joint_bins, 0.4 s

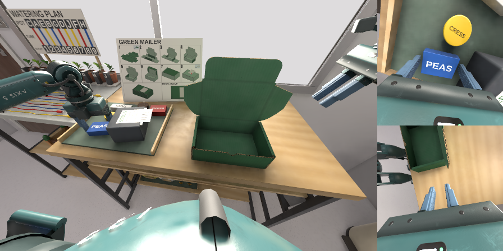R joints 89 60 -56 88 111 -109 128, 455 -304 193, 0 42 -91, 100 -1 0, 24. L joints 93 76 -89 104 -89 93 -138, 417 406 26, 0 0 -100, 25 -97 0, 92. Torso joints 257. Base. Head 8 43. Camera 111 12 371, 72 10 -68, 14 -99 0

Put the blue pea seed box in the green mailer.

128 128 128 128 128 128 128 57 127 128 128 128 128 127 128 142 128 128 128 128 128 128
